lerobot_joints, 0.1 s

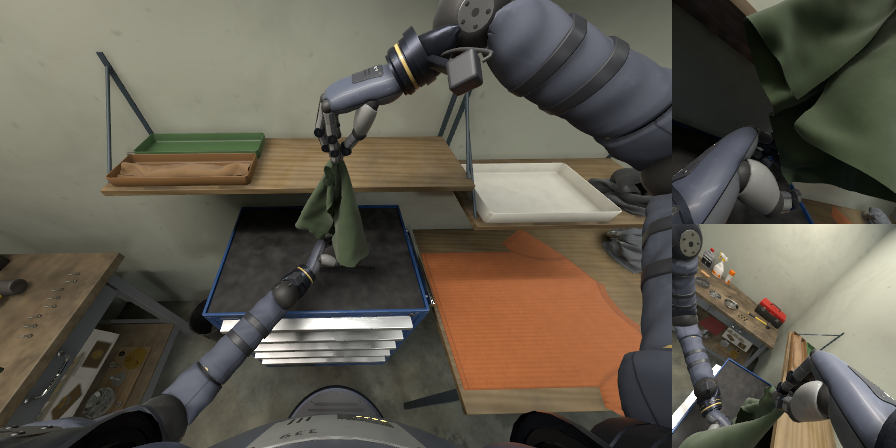R joints 103 37 -76 102 119 -61 -20, 460 0 1443, 6 22 -97, 5 97 22, 0, tips 13 42 124, 22 47 125, 3 52 126, -13 47 121, -27 49 109. L joints 6 17 -37 94 -28 8 116, 508 -40 1111, 23 -96 -15, -93 -17 -31, 46, tips 15 -16 125, 21 -77 126, 4 -78 125, -12 -78 121, -27 -80 109. Torso joints 936. Base. Head 0 49. Camera 128 0 1645, 66 0 -75, 0 -100 0
{"right_j1.pos": 103.4, "right_j2.pos": 37.3, "right_j3.pos": -76.0, "right_j4.pos": 102.2, "right_j5.pos": 119.2, "right_j6.pos": -61.0, "right_j7.pos": -20.4, "right_grip.pos": 0, "right_thumb_x.pos": 13.1, "right_thumb_y.pos": 42.0, "right_thumb_z.pos": 124.3, "right_index_x.pos": 21.6, "right_index_y.pos": 47.3, "right_index_z.pos": 124.7, "right_middle_x.pos": 3.2, "right_middle_y.pos": 51.6, "right_middle_z.pos": 126.2, "right_ring_x.pos": -12.7, "right_ring_y.pos": 47.4, "right_ring_z.pos": 121.1, "right_little_x.pos": -27.1, "right_little_y.pos": 48.8, "right_little_z.pos": 108.7, "left_j1.pos": 5.8, "left_j2.pos": 17.2, "left_j3.pos": -36.8, "left_j4.pos": 94.1, "left_j5.pos": -28.3, "left_j6.pos": 7.8, "left_j7.pos": 115.8, "left_grip.pos": 48, "left_thumb_x.pos": 15.1, "left_thumb_y.pos": -16.4, "left_thumb_z.pos": 124.7, "left_index_x.pos": 20.8, "left_index_y.pos": -77.3, "left_index_z.pos": 125.8, "left_middle_x.pos": 4.3, "left_middle_y.pos": -78.0, "left_middle_z.pos": 125.4, "left_ring_x.pos": -12.5, "left_ring_y.pos": -78.3, "left_ring_z.pos": 121.4, "left_little_x.pos": -27.3, "left_little_y.pos": -80.0, "left_little_z.pos": 109.0, "t1.pos": 936.3, "forward.pos": 0.0, "left.pos": 0.0, "turn_left.pos": 0.0, "pan.pos": 0.1, "tilt.pos": 48.6}

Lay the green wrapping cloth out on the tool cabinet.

{"right_j1.pos": 103.4, "right_j2.pos": 37.3, "right_j3.pos": -76.0, "right_j4.pos": 102.3, "right_j5.pos": 119.2, "right_j6.pos": -61.0, "right_j7.pos": -20.3, "right_grip.pos": 0, "right_thumb_x.pos": 15.6, "right_thumb_y.pos": 54.0, "right_thumb_z.pos": 120.9, "right_index_x.pos": 20.8, "right_index_y.pos": 41.5, "right_index_z.pos": 122.3, "right_middle_x.pos": 4.6, "right_middle_y.pos": 45.3, "right_middle_z.pos": 123.6, "right_ring_x.pos": -12.7, "right_ring_y.pos": 47.3, "right_ring_z.pos": 121.1, "right_little_x.pos": -27.0, "right_little_y.pos": 48.8, "right_little_z.pos": 108.7, "left_j1.pos": 5.8, "left_j2.pos": 17.4, "left_j3.pos": -36.9, "left_j4.pos": 94.6, "left_j5.pos": -28.2, "left_j6.pos": 7.5, "left_j7.pos": 115.8, "left_grip.pos": 48, "left_thumb_x.pos": 15.2, "left_thumb_y.pos": -16.2, "left_thumb_z.pos": 124.7, "left_index_x.pos": 20.8, "left_index_y.pos": -77.4, "left_index_z.pos": 125.8, "left_middle_x.pos": 4.3, "left_middle_y.pos": -78.1, "left_middle_z.pos": 125.4, "left_ring_x.pos": -12.5, "left_ring_y.pos": -78.4, "left_ring_z.pos": 121.3, "left_little_x.pos": -27.2, "left_little_y.pos": -79.4, "left_little_z.pos": 108.9, "t1.pos": 936.3, "forward.pos": 0.0, "left.pos": 0.0, "turn_left.pos": 0.0, "pan.pos": 0.1, "tilt.pos": 48.6}
